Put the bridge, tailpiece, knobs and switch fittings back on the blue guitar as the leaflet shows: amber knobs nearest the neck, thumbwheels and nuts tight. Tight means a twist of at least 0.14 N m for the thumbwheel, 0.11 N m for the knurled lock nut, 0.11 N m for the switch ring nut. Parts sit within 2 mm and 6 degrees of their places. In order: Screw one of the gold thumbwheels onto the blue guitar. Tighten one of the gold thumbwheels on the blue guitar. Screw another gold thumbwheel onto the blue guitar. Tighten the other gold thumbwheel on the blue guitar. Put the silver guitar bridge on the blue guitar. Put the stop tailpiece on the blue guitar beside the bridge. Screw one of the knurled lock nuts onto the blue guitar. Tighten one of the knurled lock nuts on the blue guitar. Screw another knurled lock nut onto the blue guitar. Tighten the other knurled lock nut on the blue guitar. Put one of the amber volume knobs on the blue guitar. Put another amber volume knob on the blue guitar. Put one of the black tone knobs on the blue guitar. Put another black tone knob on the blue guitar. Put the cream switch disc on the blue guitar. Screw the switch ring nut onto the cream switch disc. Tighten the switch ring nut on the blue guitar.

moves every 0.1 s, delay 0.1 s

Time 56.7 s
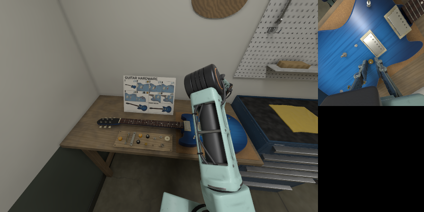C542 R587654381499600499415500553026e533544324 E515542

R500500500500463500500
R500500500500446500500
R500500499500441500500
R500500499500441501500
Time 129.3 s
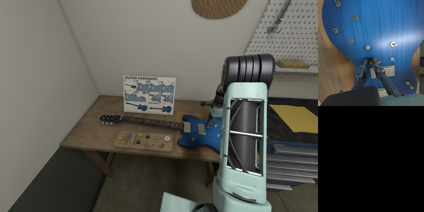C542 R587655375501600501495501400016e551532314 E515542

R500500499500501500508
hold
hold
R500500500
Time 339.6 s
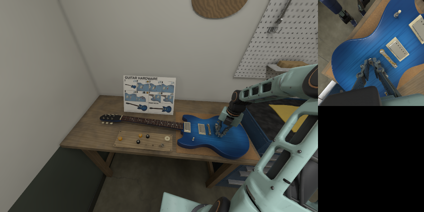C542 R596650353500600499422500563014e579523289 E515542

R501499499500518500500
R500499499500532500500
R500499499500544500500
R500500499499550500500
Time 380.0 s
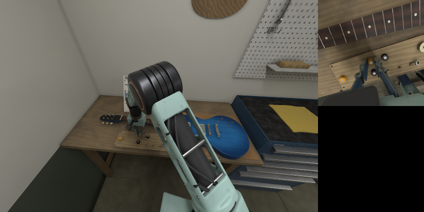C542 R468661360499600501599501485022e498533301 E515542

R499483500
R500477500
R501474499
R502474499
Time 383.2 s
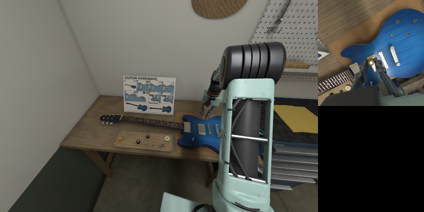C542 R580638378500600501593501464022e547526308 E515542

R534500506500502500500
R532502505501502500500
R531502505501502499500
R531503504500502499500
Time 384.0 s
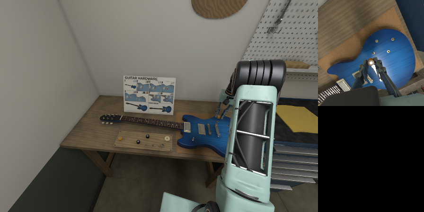C542 R606642382499600501592501460022e562537315 E515542

R509522502501501499500
R504522501
R501514500
R500505500
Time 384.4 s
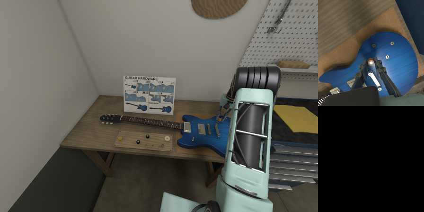C542 R608650383500600501591500459022e564541317 E515542

hold
hold
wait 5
R499501500500500501490
R499502500
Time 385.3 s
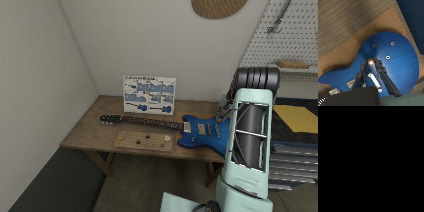C542 R608650383500600501591500459022e564541317 E515542

R499503500
R499503501
hold
hold
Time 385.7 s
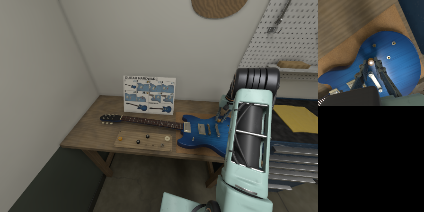C542 R608651383499600501591501459022e564542318 E515542

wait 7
R499501501
hold
hold
hold
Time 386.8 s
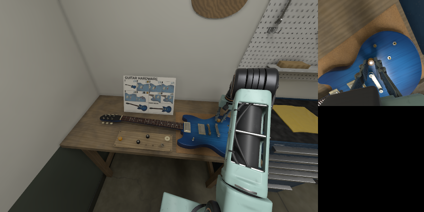C542 R608651383499600501591501459022e564542318 E515542

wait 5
R501500500
R502500500
hold
hold
hold
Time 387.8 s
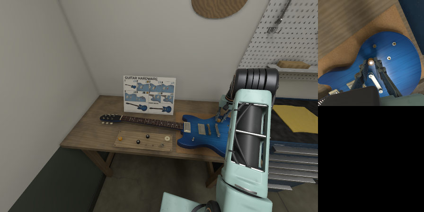C542 R608651383499600501591501459022e564542318 E515542

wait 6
R499500500
hold
R500501501
hold
R500502500
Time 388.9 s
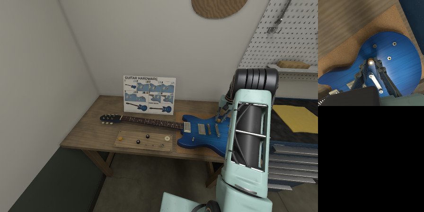C542 R608652383499600501591501459022e564542318 E515542

hold
R500502499
R499502499
hold
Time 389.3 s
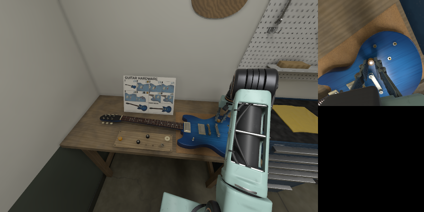C542 R608652383499600502591501459022e564542318 E515542

R500501500
hold
R500501500
R500501500
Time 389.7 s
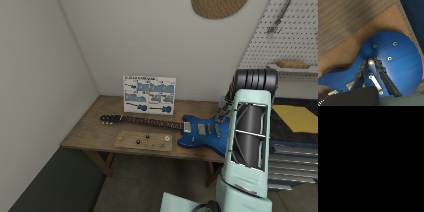C542 R608653383499600501591501459022e564543318 E515542

hold
R500501500
R500501500
R500502500
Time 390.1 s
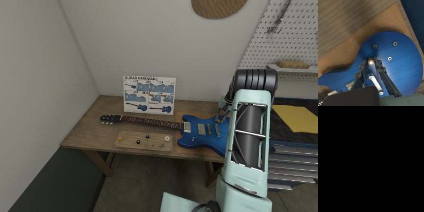C542 R608653383499600501591501459022e564543318 E515542

R500502500
hold
R500502500
R500503500
hold
R500504500
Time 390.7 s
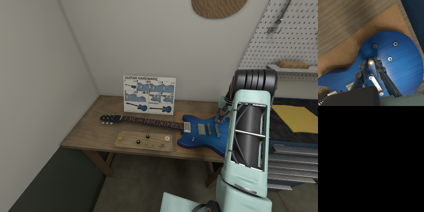C542 R608654383500600501591501459022e564543319 E515542

hold
R500504500
R500505501
R500506501
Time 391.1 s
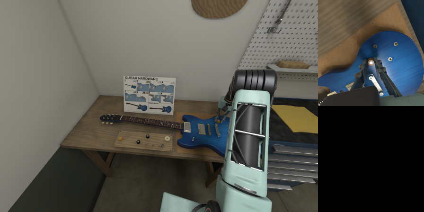C542 R608654384500600501591501459022e565543319 E515542

hold
R500507501
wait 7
R500506500
R500505500
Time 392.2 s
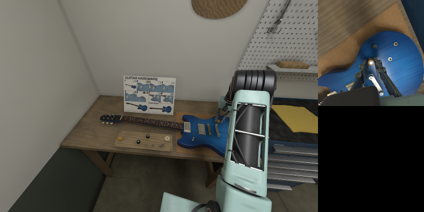C542 R608654384499600502591501459022e565543319 E515542

R500504500
R500502500
Re496502503
R500501500
hold
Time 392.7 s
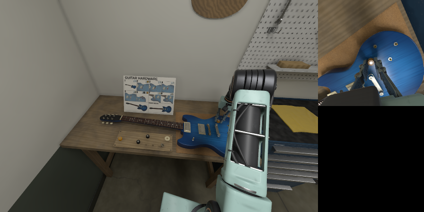C542 R608654384499600501591501459022e563543319 E515542

hold
hold
hold
hold
R500500500
R500499500
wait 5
R500499500500500500515
R500499500500500500510
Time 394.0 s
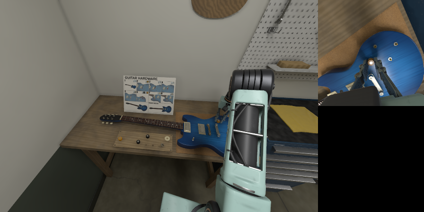C542 R608654383499600501591501459022e563543319 E515542

hold
hold
R500498500
R500495499
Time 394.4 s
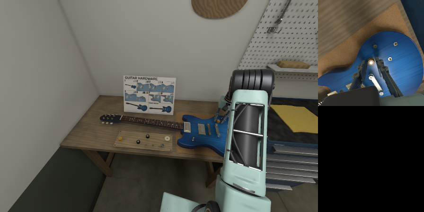C542 R608653383499600501591501459032e563543319 E515542

R500490499
R501487500
R501488500
R501494500
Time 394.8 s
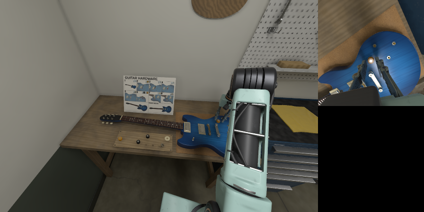C542 R608649383500600502591501459032e563541318 E515542

hold
hold
hold
R498490500
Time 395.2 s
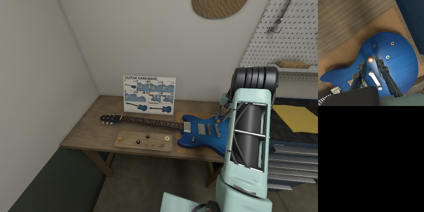C542 R608648383499600501591501459032e563541318 E515542

R495480499
R487480497
R478488496499499500500
R473494496
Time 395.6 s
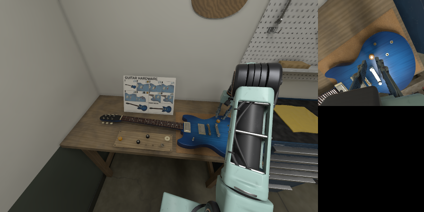C542 R604641383499600502591501459032e559536315 E515542

R471496495500499500500
R471497494500499500500
R471498494500498500500
R469500495
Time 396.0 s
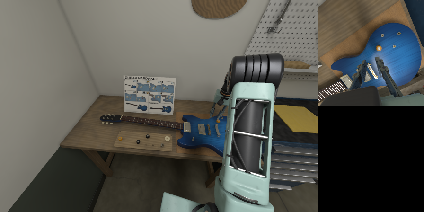C542 R592639380500600501592501461032e552530311 E515542

R468500495499499500500
R466501495499498500500
R464501495
R462501493500498500500
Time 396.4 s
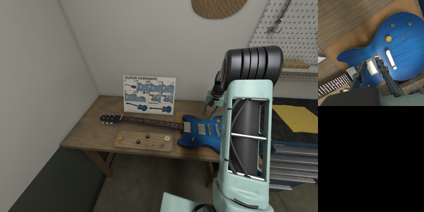C542 R577640378500600501593500463032e545526308 E515542

R461500493
R460500492500498501500
R460500492
R459500492499498500500
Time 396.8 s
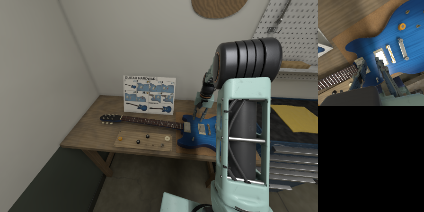C542 R561640375500600502594501466032e538522304 E515542

R456499492499498500500
R454499493500498500500
R454499495500498500500
R453500493499498501500
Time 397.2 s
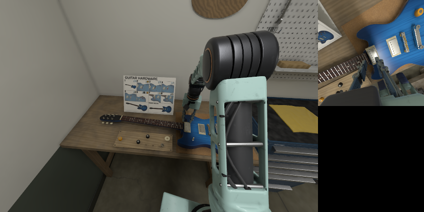C542 R541640372500600501595500468032e530519300 E515542

R455500491499498501500
R453500489500498500500
R453500490500498500500
R453500493500498500500
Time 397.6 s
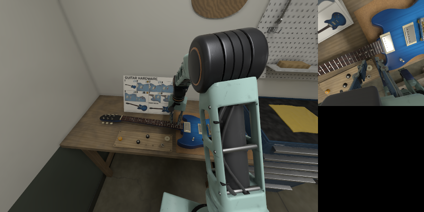C542 R521640368500600501596500471032e522518297 E515542

R452501494500498501500e479503496
R452502493500498501500
R452501492500498500500
R455501493500498500500
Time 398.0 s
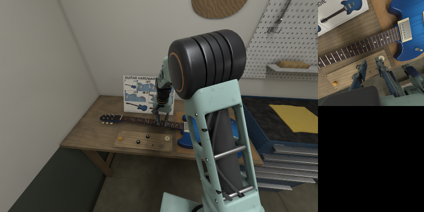C542 R500640365500600501597500474032e513520295 E515542

R455502493500498501500
R456503492499498501500
R456501493500498500500
R457501493500498500500
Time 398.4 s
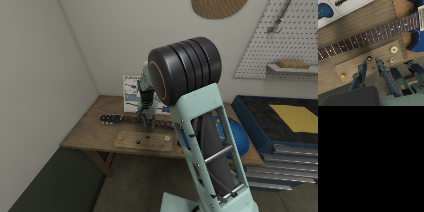C542 R480641362500600500597500477032e505523294 E515542

R459500492500498500500
R461500494500498501500
R462501495500498501500
R463501495500498500500
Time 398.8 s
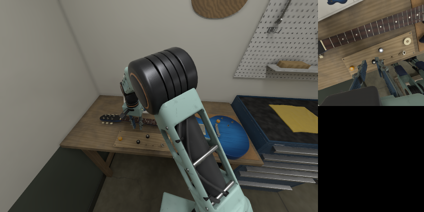C542 R462641360500600500598500480032e498527294 E515542

R465501495500498500500
R468502495
R469503495500499501500
R470506494500498501500
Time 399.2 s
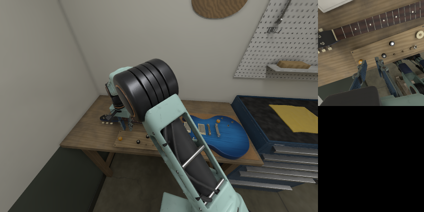C542 R447642357500600500598500482032e491532294 E515542

R472509495
R476515496
R482521497500499500500
R490524498
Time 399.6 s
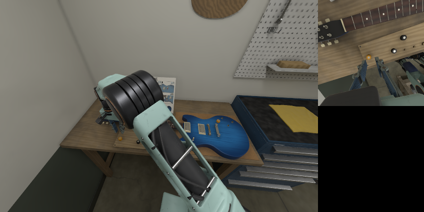C542 R436647355500600500599500484032e485538296 E515542

R494525500
R497525500
R499525500
R500515500
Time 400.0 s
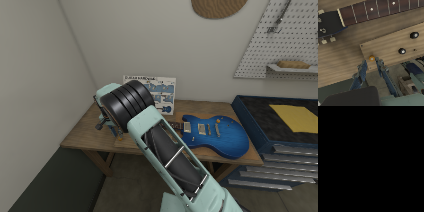C542 R434658355500600500599500484032e482544298 E515542

R500505500
hold
hold
hold
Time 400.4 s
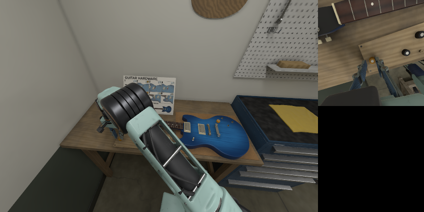C542 R434660355500600500599500484032e482545298 E515542

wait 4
R501501500
R502503499
R503505499
R502505500
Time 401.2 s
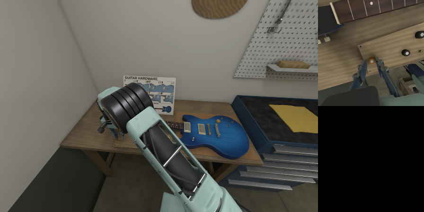C542 R434662355500600500599500484032e482544298 E515542

R502505500
R502505499
R501504499
hold
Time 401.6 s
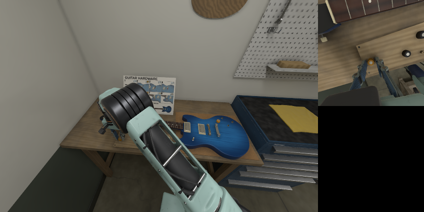C542 R435664355500600500599500484032e482545299 E515542

hold
R500500500500500500482
hold
hold
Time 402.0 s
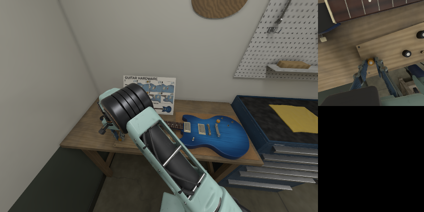C542 R435664355500600500599500484023e482545299 E515542

hold
hold
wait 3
R500498500
R500494500
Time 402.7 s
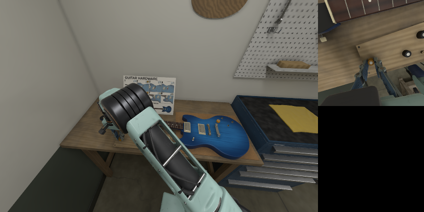C542 R435664355500600500599500484022e482545299 E515542

R500490500
R500486500
R501478500
R502471501
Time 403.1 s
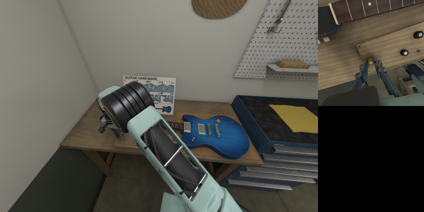C542 R435658355500600500599500484022e484541297 E515542

R503468501
R504469501
R512473503500501500500
R522478505
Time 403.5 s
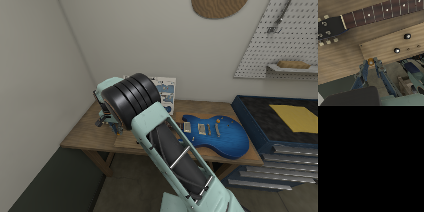C542 R437645355500600500599500484022e488535294 E515542

R531485507500502500500
R537491508500503500500e515486497
R538496508500503499500
R538497507500502499500
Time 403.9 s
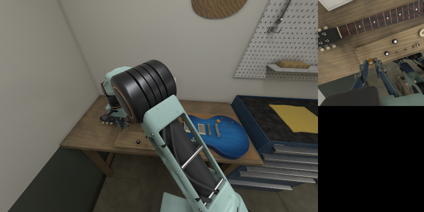C542 R451639358499600501598501481022e495528293 E515542

R541499508500503500500
R543500508500503500500
R545499509499503499500
R545498510499503499500
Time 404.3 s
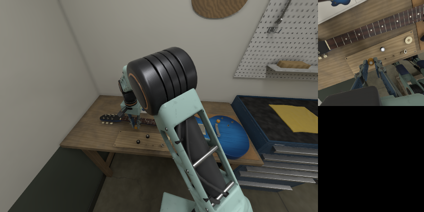C542 R469639361499600501597501477022e503523293 E515542

R549499511500503500500
R550500511500504500500
R550501510500504499500
R551501510500504499500
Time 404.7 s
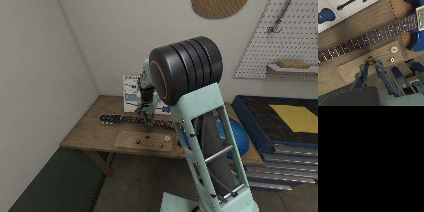C542 R490638366499600500596501472022e512521295 E515542

R552500511500504500500
R553500511500503500500
R553500511500503499500
R556499512500504499500
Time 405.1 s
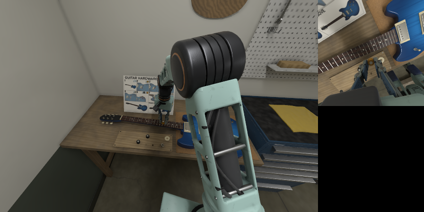C542 R513638370500600500594501467022e521520298 E515542

R555499512501504500500
R553500512501504500500
R553500512500504499500
R554499511500504499500
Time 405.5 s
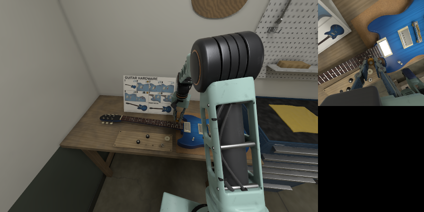C542 R537638375500600501592501461022e530521302 E515542

R555500511500504500500
R555501509500504500500e519509513
R552501510501503500500e518510512
R547501510501503500500e519510512
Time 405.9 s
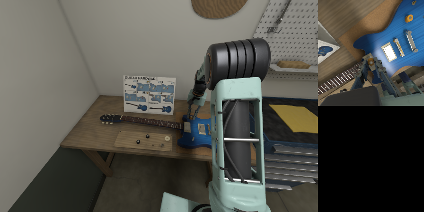C542 R560638379499600500590501456022e539525308 E515542

R547501509500504499500
R546502509501504499500
R544501509501503500500
R543500509501503500500
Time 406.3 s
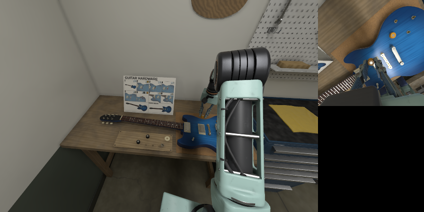C542 R580639383500600501587501451022e548531313 E515542

R541501509500503499500
R539502509500503499500
R537502508
R537501507501502500500
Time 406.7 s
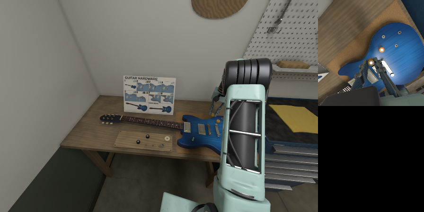C542 R598639387500600501585500448022e558538317 E515542

R535501508501503500500
R533502508
R531508507500502499500
R527515505
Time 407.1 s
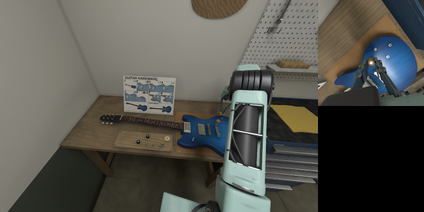C542 R613640390500600501584501445022e567548321 E515542

R517524502
R507528500
R502518499
R500506500
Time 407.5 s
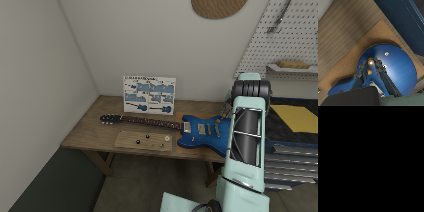C542 R620650391500600501583500444022e571554323 E515542

hold
hold
hold
R500500500500500501500
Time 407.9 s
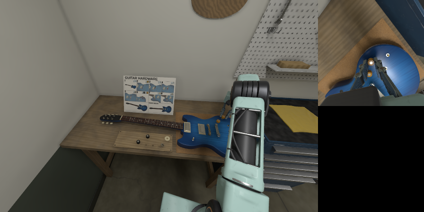C542 R620651391500600501583500444022e571554323 E515542

hold
hold
R500500500
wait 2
R499500500
hold
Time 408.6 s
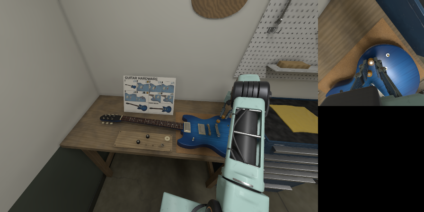C542 R619651391500600501583501444022e571554323 E515542

R499500501
hold
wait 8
R499500500
R499501500
